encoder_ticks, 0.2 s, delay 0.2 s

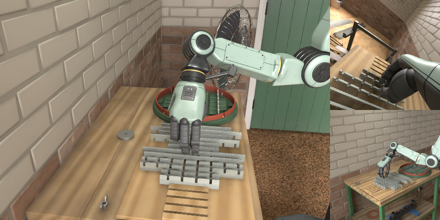R joints 3 16 92 33 -91 -61, 600 91 82, 0 -1 -100, 44 90 -1, 9, tips 20 42 149, 31 70 150, 8 70 149, -14 48 80. Torso joints 768. Base. Camera 776 733 514, -14 -88 -44, -99 16 -1
2083,2229,3099,2425,1007,1356,9,20,42,149,31,70,150,8,70,149,-14,48,80,768,0,0,2048

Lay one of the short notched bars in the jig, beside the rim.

2018,2282,2983,2437,1048,1306,9,20,42,149,31,70,149,8,70,149,-14,48,80,768,0,0,2048
